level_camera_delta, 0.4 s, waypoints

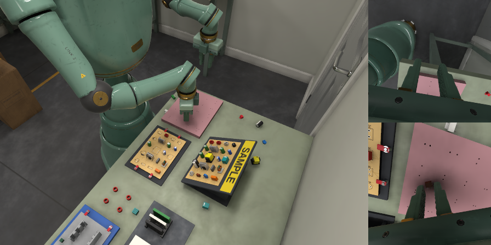R 19 746 622, 2 100 0, 1 0 100, 17. L 102 678 862, 0 100 0, 86 0 -51, 30. Base. Camera 1585, 1 79 62, 100 -1 0

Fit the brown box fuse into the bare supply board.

R492501499499501445500 L500500500 B500500500
